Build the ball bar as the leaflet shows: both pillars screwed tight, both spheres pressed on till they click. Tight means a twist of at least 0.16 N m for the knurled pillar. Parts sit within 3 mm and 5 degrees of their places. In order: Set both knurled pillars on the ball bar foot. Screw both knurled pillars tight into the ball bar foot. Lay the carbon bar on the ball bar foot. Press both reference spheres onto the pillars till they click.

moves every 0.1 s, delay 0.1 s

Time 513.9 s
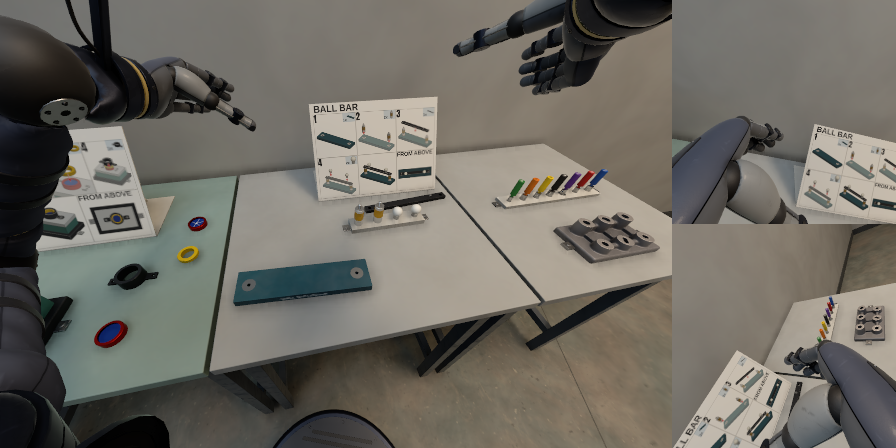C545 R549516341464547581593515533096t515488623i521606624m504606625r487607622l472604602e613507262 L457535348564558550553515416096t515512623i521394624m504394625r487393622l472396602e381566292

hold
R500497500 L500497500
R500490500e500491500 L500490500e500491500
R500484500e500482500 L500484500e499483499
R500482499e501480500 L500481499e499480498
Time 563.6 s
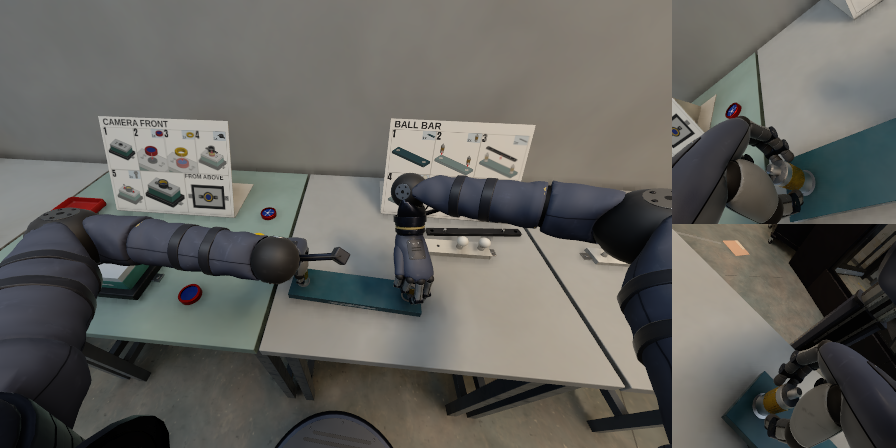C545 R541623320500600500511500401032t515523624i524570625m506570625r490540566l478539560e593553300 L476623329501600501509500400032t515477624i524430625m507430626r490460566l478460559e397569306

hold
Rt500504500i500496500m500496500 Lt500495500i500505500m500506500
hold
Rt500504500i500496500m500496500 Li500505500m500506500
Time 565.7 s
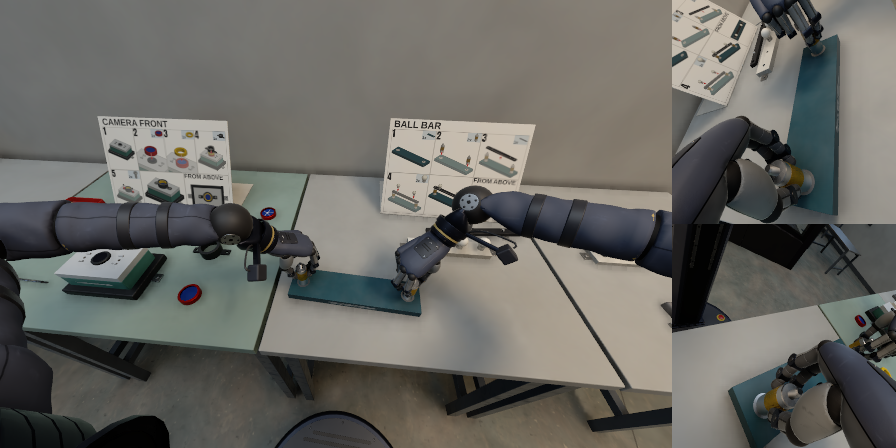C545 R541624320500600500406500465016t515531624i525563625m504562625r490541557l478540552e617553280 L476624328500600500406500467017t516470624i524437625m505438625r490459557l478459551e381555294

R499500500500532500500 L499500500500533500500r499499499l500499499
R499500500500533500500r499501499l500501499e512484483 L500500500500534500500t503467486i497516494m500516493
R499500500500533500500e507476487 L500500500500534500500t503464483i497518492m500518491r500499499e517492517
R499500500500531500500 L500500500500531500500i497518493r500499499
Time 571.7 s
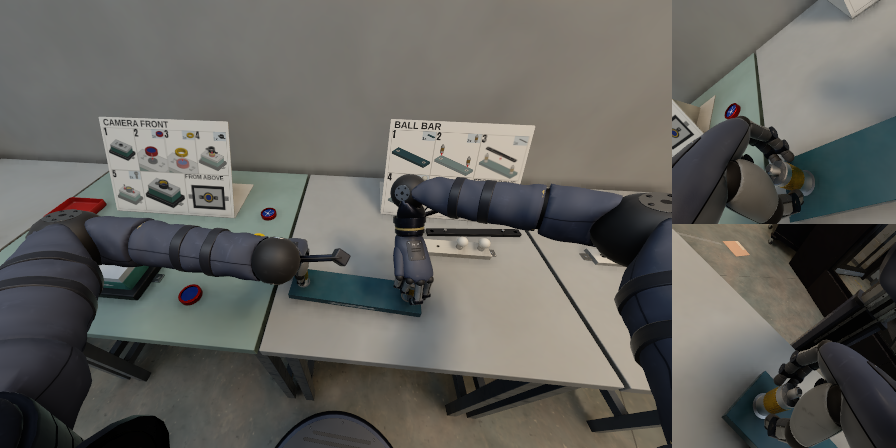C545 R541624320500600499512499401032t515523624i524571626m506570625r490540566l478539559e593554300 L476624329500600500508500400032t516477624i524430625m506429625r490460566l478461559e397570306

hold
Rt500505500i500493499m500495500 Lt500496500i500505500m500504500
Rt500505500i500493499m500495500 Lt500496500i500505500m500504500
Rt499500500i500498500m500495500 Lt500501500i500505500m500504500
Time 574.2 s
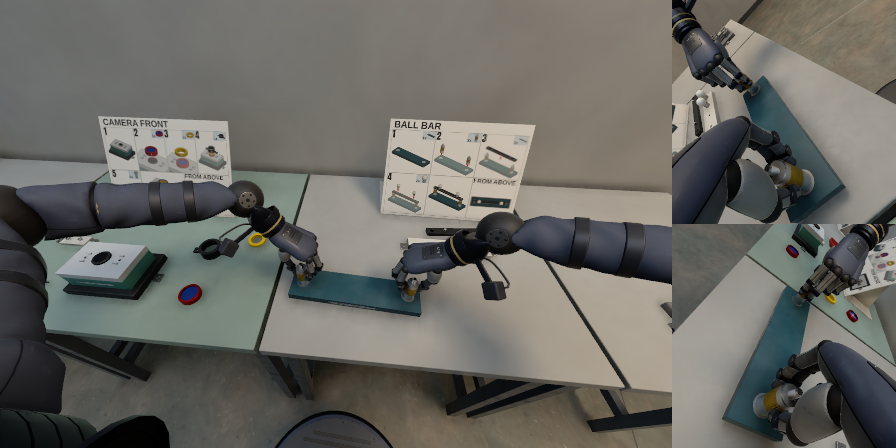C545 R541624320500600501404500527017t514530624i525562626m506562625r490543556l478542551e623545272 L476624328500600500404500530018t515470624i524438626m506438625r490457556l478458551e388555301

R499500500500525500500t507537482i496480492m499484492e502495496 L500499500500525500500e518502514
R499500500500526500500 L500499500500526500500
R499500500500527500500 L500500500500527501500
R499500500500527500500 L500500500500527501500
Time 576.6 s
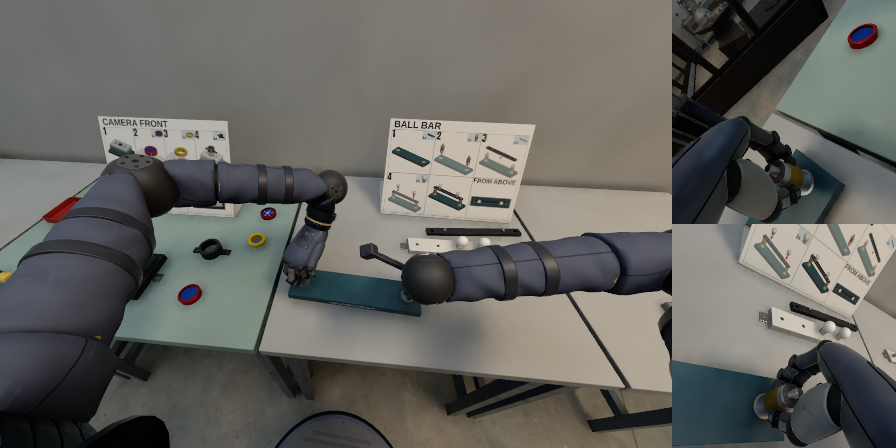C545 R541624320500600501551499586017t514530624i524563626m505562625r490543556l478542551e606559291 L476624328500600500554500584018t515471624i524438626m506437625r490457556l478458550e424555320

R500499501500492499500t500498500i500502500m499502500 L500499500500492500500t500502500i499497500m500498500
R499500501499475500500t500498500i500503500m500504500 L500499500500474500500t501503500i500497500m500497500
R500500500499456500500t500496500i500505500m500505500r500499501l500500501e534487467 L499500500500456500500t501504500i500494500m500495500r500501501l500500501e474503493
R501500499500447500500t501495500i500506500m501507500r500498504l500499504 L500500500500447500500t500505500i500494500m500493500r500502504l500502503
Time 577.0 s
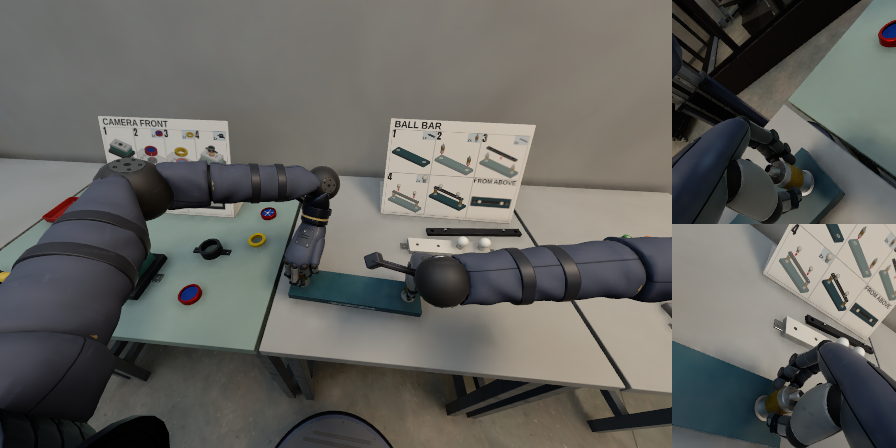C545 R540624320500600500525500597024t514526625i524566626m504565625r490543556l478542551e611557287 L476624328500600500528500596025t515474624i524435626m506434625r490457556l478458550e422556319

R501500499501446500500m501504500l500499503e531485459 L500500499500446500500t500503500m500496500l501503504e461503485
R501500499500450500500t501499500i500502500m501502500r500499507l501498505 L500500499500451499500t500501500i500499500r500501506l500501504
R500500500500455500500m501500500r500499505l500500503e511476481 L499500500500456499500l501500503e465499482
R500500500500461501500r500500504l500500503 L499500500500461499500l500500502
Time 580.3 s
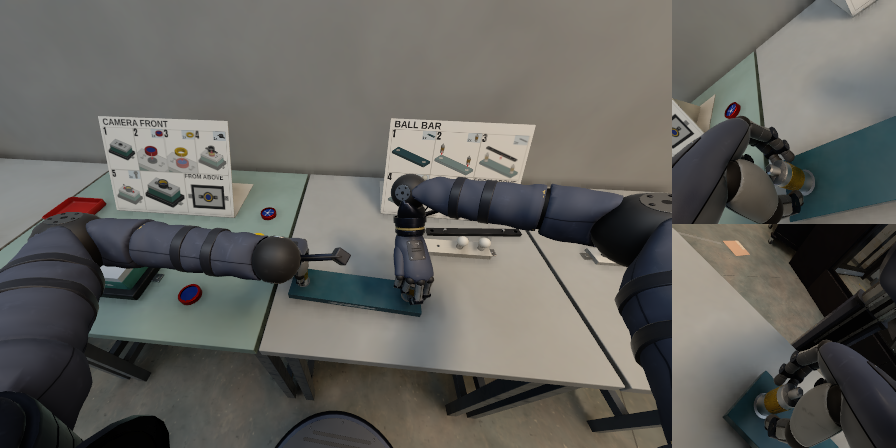C545 R541624320500600500511500401033t515523624i524571626m506570625r490540566l478539560e593554300 L476624329500600500508500400033t515477624i524430626m506429625r490460566l479461560e397571306

hold
Rt500502500i500498500 Lt500499500i500502500m500501500
Rt500506500i500494500m500495500 Lt500495500i500506500m500505500
Ri500494500 Li500507500
Rt500505500i500494500m500495500 Lt500495500i500507500m500505500
Rt500505500i500494500m500495500 Lt500499500i500507500m500505500
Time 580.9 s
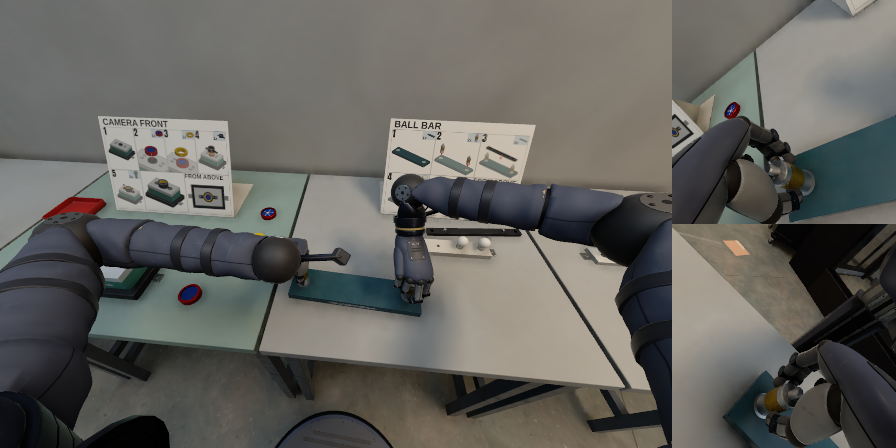C545 R541624320500600500511500401024t515527625i524566626m506567625r490540566l478539560e593554299 L476624329500600500508500400025t515474624i524435626m506433626r490460566l479461560e397571306

Rt501500500i500499499m500495500 Lt500501500i499502499m500505500
Rt500502499i500497499m500499500 Li499501499m500505500
Rt502518495i498490497m500494497r500500499l501501498 Lt500498500i499504499m500501500
Rt503531488i497483495m500488494r500500497 Lt502483495i498512497m500507496r500500498l500499498
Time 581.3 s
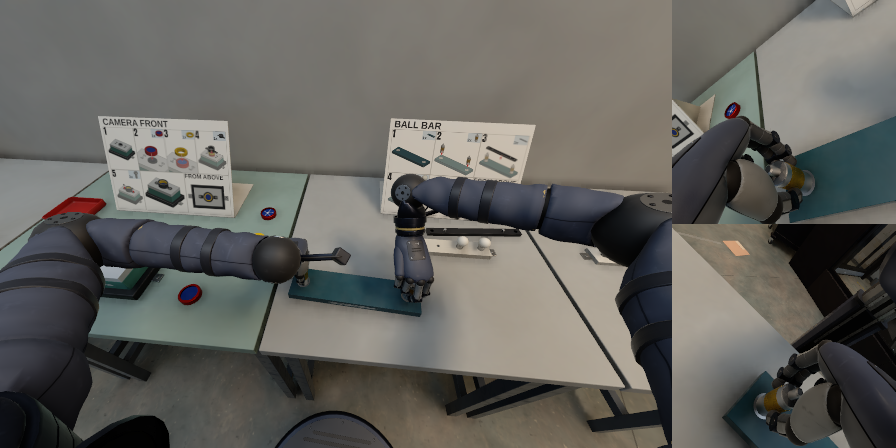C545 R541624320500600500511500401022t515527625i524565626m506564626r490540566l478539560e593554299 L476624329500600500508500400022t515475625i524437626m506438626r490460566l479461560e397571306

Rt503528489i497484495l501501497 Lt503472491i497517495m500512494r500500497l501500497
Rt503528489i498484494m499487494r500500497 Lt503472490i497517494m500513494r500500497l501500497
R500499499500513500500r500500497l501500498e507498496 L500500499500513500500r500500497l501500497e489492494
R500499499501533500500l500500498 L500500499500534500500i497517493r500500497
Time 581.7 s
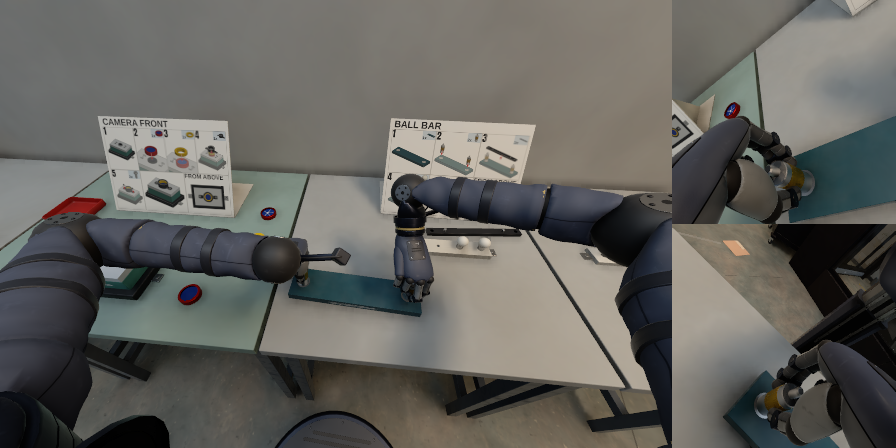C545 R541624320500600500509500400018t515530624i525563626m506563625r490540562l479540557e594554299 L476624329500600500506500400018t515472624i524439626m507439625r490460563l479461557e395570305

R500499499501546500500r500500497l500500498e530502482 L500500499500546500500t503471489i497518493m499513494r500500497l500500498
R500499500500550501500 L500500499500550499500t504467487i497520492m499515493r500500497l500500498
R499499500500547501500t505531487i496483494m500486494r500501497l500501498e532499475 L500500499500548499500t504464484i496522491m499517492l500500498e476480479
R499499500500543501500l500501498 L500500498500544499500t505463483i495522491m499518491r500499497l500499498e489470491
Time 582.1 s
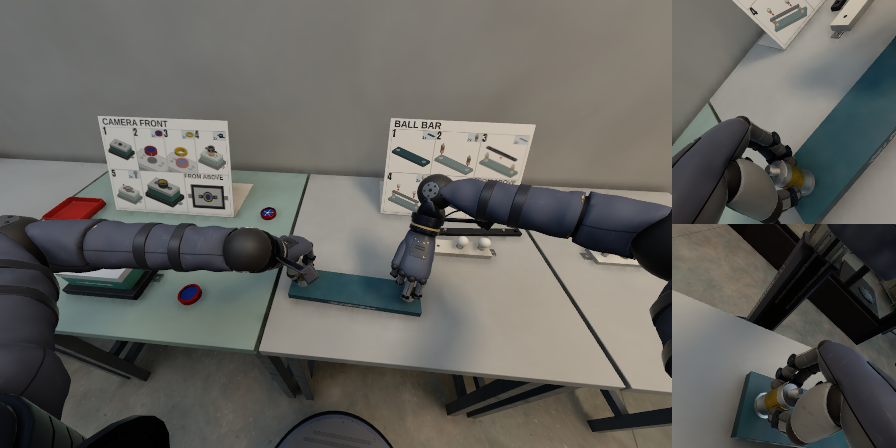C545 R541624320500600500452500412017t514530624i525562625m505563625r490540560l479540554e604555293 L476624329499600500450499414018t515472624i525439626m507439625r490460560l479461554e384565296

R499499500500540501500t505532487r500501498l500501498e517499486 L499500498499541499500m498518491l500499498e497464500
R499499500500536501500t505533486i495482494r500501498l500501498 L499500499499536500500
R499499499501533501500t505535484i495480492m500485493 L499500499500532500500
R499499500501531500500t506538482i495479491m500483492r500501499 L498500500500531499500t506463483i497524490r500499499l500499499
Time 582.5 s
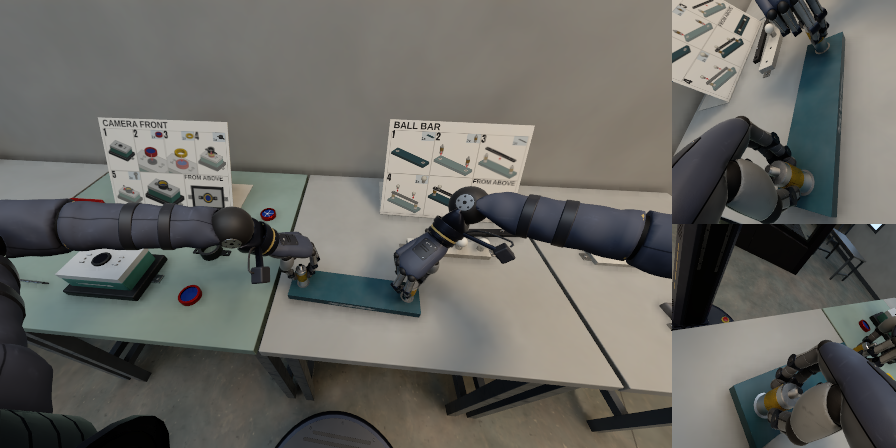C545 R541625320500600499410500456017t515530624i525563626m505563625r490542557l478541552e615554283 L476625328499600500409499459018t514471624i523439626m506439625r490460557l479460552e382553294

R499499501501533500500r499501499 L498500500500533500500
R499499501501535500500e513485481 L499500500500536500500e513504514
R499500501500535500500e507478487 L499500500500536500500r499498499l500499500
R499500501500531500500e503475492 L499499500500532500500
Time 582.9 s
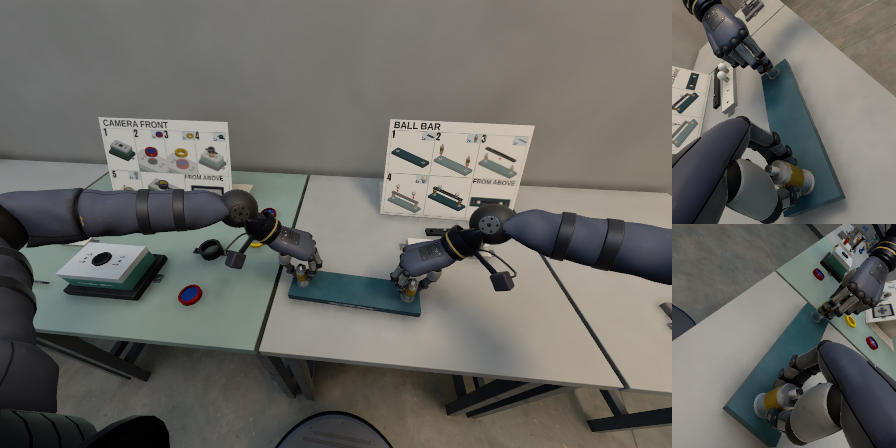C545 R541624320500600501400500504017t516530624i522563626m505562625r490543556l478542551e622550274 L476625329500600500400500507017t514471624i524439626m506439625r490459557l478459551e385553298

R499499500500527500500 L499500500500528500500
R499500500500526500500t503538482i498477491m501485493r500501500e501489496 L499500500500526500500t505471488i496520492m499514493l500500499
R499500500500526500500t502535484i499479492m501487493e507507492 L498499500500526501500t505473490i496519493m499513494
R499500500500528500500t502537482i498478491m501485492 L499499500500528501500t505471489i496520492m499514494
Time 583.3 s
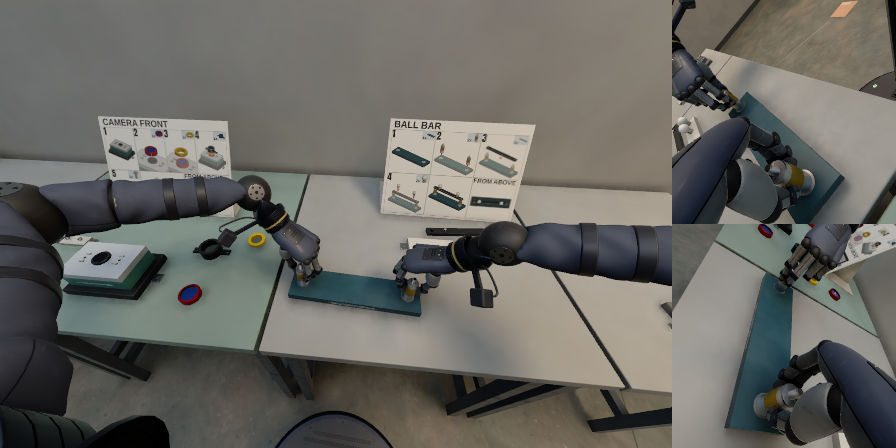C545 R541624320500600501414500550017t516530624i523563626m505562625r490543556l478542551e624543270 L476624329501600500416501554017t514471624i524439626m506439625r490457556l478458551e394556306

R499500500500530500500 L499500500500529501500l501500500
R499500500500532500500 L498500500500531500500m500513494e524500514
R499500501500538500500t507538482i495481492m498482491 L498500500500537500500t503473490i497519493m500511495
R500499501500544500500 L499500501501543501500t504469487i496521491m500514493e535498517
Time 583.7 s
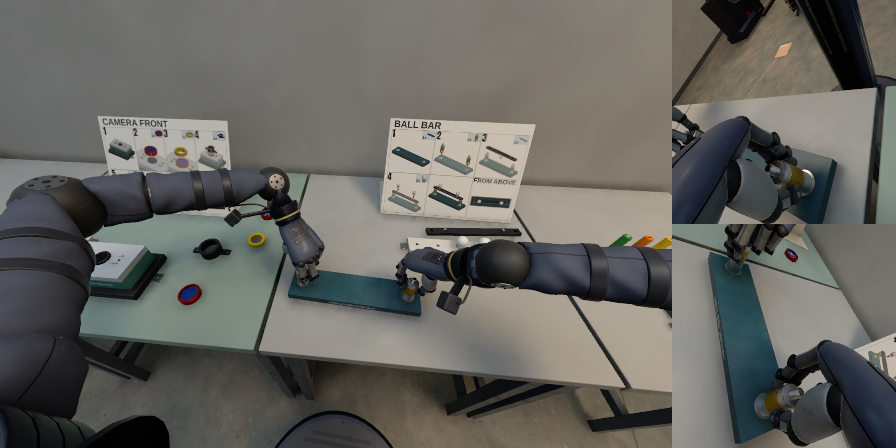C545 R541624320500600500439500580017t511531624i525561625m508564625r490543556l478542551e625549269 L476624328501600500443501582017t515471624i524439626m505439625r490457556l478458550e401557310

R500499502500548500500t510537482 L499500501501548501500t505468487
R500499502500550500500 L499500501501550501500t504472489i496519492m500512494e535495513
R500499502500551500500 L499500501500550501500t505468487i496521491m500514493
R500499501500550499500e462513538 L499499501500548501500t506465484i495523490m500515492e528493509
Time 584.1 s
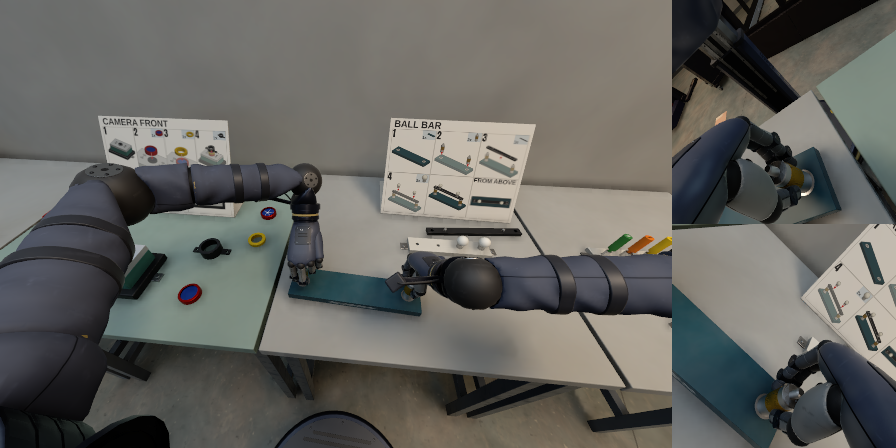C545 R541624320499600500505500600017t512530624i524562625m506563625r490543556l478542551e617557280 L476624328501600500510500600017t515471624i524439626m505439625r490457556l478458550e416557318

R500499501500534499500 L499499501500532500500t506463483i495523490m500516492
L500499501500513500500t505467486i498523490m501514493
R500499501499503499500 Lt504464484i499526489m501515493
Lt504464483i493523490m501516492
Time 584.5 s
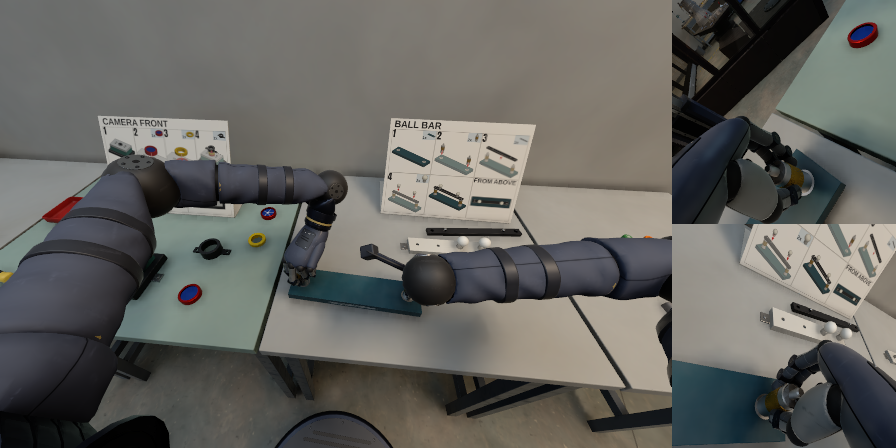C545 R541624320500600501552499586017t513530624i524562625m506563625r490543556l478542551e606561291 L476624328500600499556501583017t515471624i526440626m505439625r490457556l478458550e425555320

hold
Rt508533485i497482493m500485493 Lt504468487i494519492m500514493
R500499501500499500500t503515496i499492498m500494498 L499499501501498500500t503486496i493504498m499507497
R500499501500498500500t500499500i500501500m500501500 L500499500501497499500t503501500i497496501m499501500
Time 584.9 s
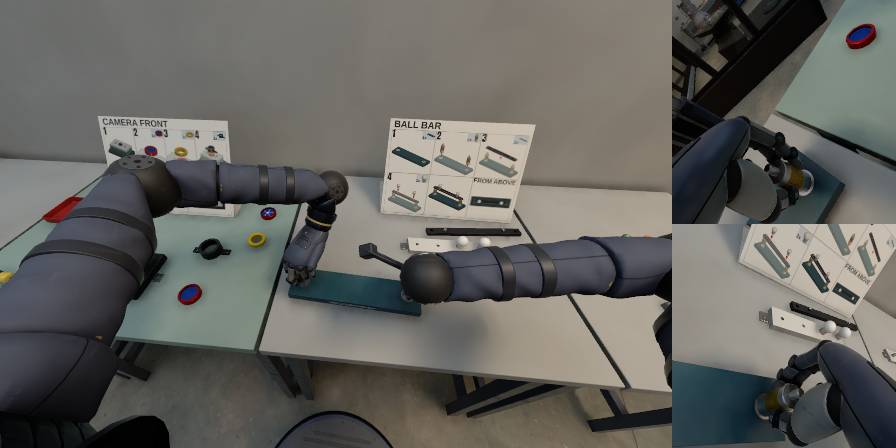C545 R541624320500600501552499585017t513530624i524562625m506563625r490543556l478542551e606561291 L476624329500600499555501583014t512470624i530445625m507438625r490457556l478458550e425555320

R500499501500497500500t500498500i499502500m500502500 L500499499500497499500t503502501i498495501m499500500
R500499500499494500500t500498500i499503500m500503500 L500500500500494500500t503504500i499495500m499499499
R501500500499478500500t500498500i500504500m500504500 L500500500500478500500t502504500i499495500m499497500
R501501500500458499500t501494500i500506500m500507500r500498503l501498502e532486470 L500500500500458500500t501506499i500490499m501493499r500501504l500502503e476503494
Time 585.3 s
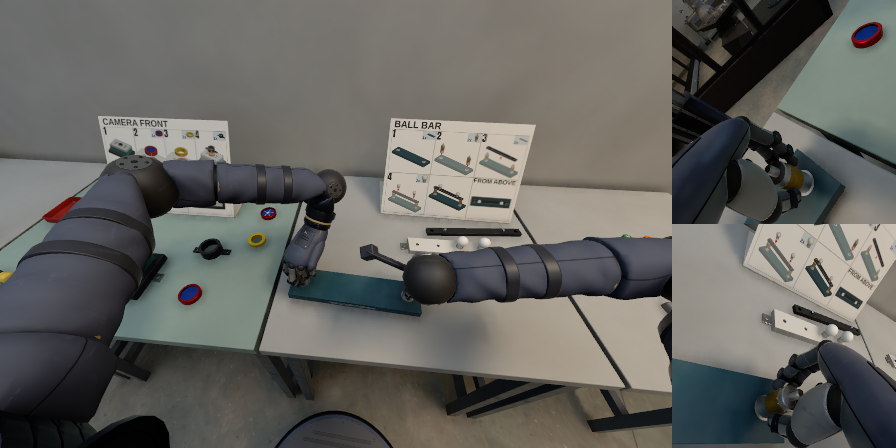C545 R541624320500600501548499588023t513527624i524564626m506565625r490543556l478542551e608560290 L476624329500600500551500586022t514474624i526438626m505436626r490457556l478458550e424555320

R501500499500448500500t502495499m500505500r500499503l500499503 L500500500500448500500t500503500i498492500l500501503
R500500498500445500500t502498500m500502501r500498506l501498506e534484460 L500500499500446500500i498496500r500502507l501502506e461502486
R500500498500449500500m500499500r500500504 L500500499500450499500t500499501r500500504l501501503
R500500499500456501500t500501500r500500503l500500503e512479479 L499500500500456499500r500499503
